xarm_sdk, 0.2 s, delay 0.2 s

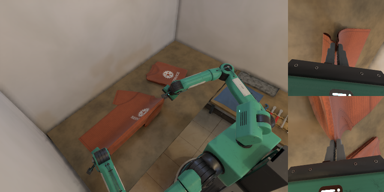R 644 23 151, 42 10 -90, 88 20 43, 4. L 505 652 151, 41 9 -91, 88 19 42, 7. Base. Camera 10 610 1242, 53 -33 -78, -56 -83 -3
right.set_servo_cartesian([644.3, 23.2, 151.1, 154.5, -0.1, 102.7])
right.set_gripper_position(31)
left.set_servo_cartesian([504.6, 651.8, 150.6, 154.9, 0.1, 102.3])
left.set_gripper_position(53)
base.move(0.0, 0.0, 0.0)

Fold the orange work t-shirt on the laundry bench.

right.set_servo_cartesian([605.4, 14.6, 121.3, 153.2, 0.1, 102.7])
right.set_gripper_position(14)
left.set_servo_cartesian([464.8, 643.8, 121.3, 153.5, 0.0, 102.5])
left.set_gripper_position(57)
